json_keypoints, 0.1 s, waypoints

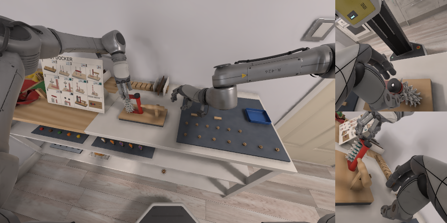R 577 -52 134, 31 28 -91, 66 62 42, 40, tips 14 23 134, 26 79 135, 7 79 136, -11 43 71. L 630 220 159, 0 0 -100, 94 33 0, 42, tips 14 -22 134, 25 -80 136, 6 -80 136, -11 -43 71. Base. Head 0 46. Camera 137 1 531, 70 0 -72, 0 -100 0
{"right": {"points": [539.5, -85.8, 242.9, 557.2, -70.5, 121.5, 596.5, -33.3, 146.5], "thumb": [14.0, 22.8, 134.2], "index": [25.9, 78.8, 135.4], "middle": [6.7, 78.6, 135.8], "ring": [-10.8, 43.1, 71.3]}, "left": {"points": [630.3, 220.0, 278.6, 659.0, 230.5, 158.5, 600.5, 210.0, 158.7], "thumb": [13.9, -21.7, 133.6], "index": [25.4, -79.6, 135.5], "middle": [6.4, -80.2, 135.5], "ring": [-11.2, -43.2, 70.9]}, "base": [0.0, 0.0, 0.000], "head": [0.002, 0.797]}

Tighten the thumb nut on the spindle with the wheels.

{"right": {"points": [540.0, -85.9, 243.0, 556.9, -70.7, 121.5, 597.0, -33.7, 146.5], "thumb": [14.1, 22.3, 134.2], "ring": [-10.8, 43.1, 71.4]}, "left": {"points": [630.8, 219.9, 279.3, 658.4, 229.2, 159.2, 602.4, 210.2, 159.4], "thumb": [14.4, -23.8, 134.1], "index": [25.4, -76.1, 135.5], "middle": [6.4, -76.7, 135.5], "ring": [-11.3, -43.3, 70.6]}, "base": [0.5, 0.4, 0.000], "head": [0.003, 0.797]}
